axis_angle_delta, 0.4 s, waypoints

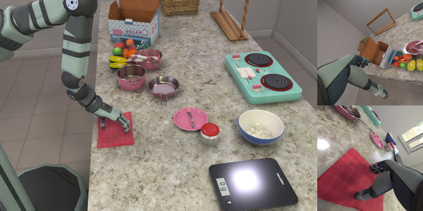R 197 -516 13, 1 -1 -100, 55 -84 2, 76, tips 13 -3 104, 17 86 105, 3 85 106, -11 86 102. L 473 -75 445, 0 0 -100, -100 0 0, 81, tips 13 10 103, 18 -89 104, 3 -89 105, -11 -90 102. Camera -316 -1137 741, 61 49 -63, 61 -79 -3

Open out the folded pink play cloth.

right position: -0.2 0.1 0.9; rotation: 0.55 0.82 0.15 1.4; gripper: 5.2; thumb: 0.0 1.4 0.1; index: 0.0 -1.4 0.0; middle: 0.0 -1.3 -0.1; ring: 0.0 -1.3 0.0
left position: 0.0 -0.1 0.0; rotation: -0.63 -0.78 -0.03 0.1
